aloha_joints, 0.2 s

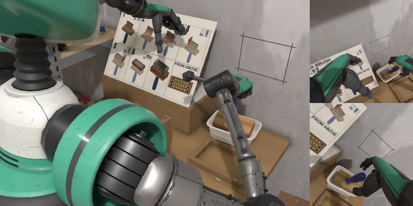R joints 47 43 -34 118 24 -73 41, 586 -160 185, 37 4 -93, 92 9 37, 66, tips 15 5 124, 23 88 125, 6 86 125, -10 40 66, -21 39 60. L joints 106 44 -70 113 66 -76 75, 529 35 357, 18 -35 -92, -98 1 -20, 96, tips 15 12 123, 21 -104 125, 4 -106 126, -12 -107 122, -28 -105 102. Torso joints 230. Base. Camera -203 -494 692, 66 54 -53, 63 -78 -1
[1.850, 0.763, -1.229, 1.974, 1.155, -1.323, 1.311, 1.00, 0.015, 0.012, 0.123, 0.021, -0.104, 0.125, 0.004, -0.106, 0.126, -0.012, -0.107, 0.122, -0.028, -0.105, 0.102, 0.820, 0.743, -0.602, 2.066, 0.411, -1.273, 0.721, 0.69, 0.015, 0.005, 0.124, 0.023, 0.088, 0.125, 0.006, 0.086, 0.125, -0.010, 0.040, 0.066, -0.021, 0.039, 0.060, 0.230, 0.000, 0.000, 0.000]

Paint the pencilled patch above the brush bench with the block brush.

[1.850, 0.763, -1.229, 1.974, 1.155, -1.323, 1.311, 1.00, 0.015, 0.012, 0.122, 0.022, -0.106, 0.124, 0.004, -0.106, 0.126, -0.013, -0.106, 0.122, -0.028, -0.104, 0.102, 0.786, 0.723, -0.627, 2.008, 0.360, -1.198, 0.723, 0.57, 0.015, 0.011, 0.124, 0.023, 0.082, 0.125, 0.006, 0.081, 0.125, -0.010, 0.040, 0.067, -0.022, 0.039, 0.060, 0.230, 0.000, 0.000, 0.000]
